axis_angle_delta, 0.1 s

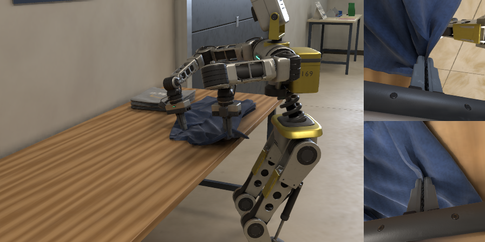R 413 -144 819, -25 13 -96, 75 -60 -28, 2. L 239 73 862, -9 5 -99, -88 46 10, 3. Base. Camera 499 1877 1457, -4 -96 -29, -100 4 -1

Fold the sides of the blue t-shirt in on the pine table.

right position: 0.2 -0.1 0.3; rotation: -0.80 -0.60 0.00 1.1; gripper: 0.0
left position: 0.0 0.0 0.0; rotation: 0.80 0.44 0.41 0.1; gripper: 0.5
base: 0.0 0.0 0.0
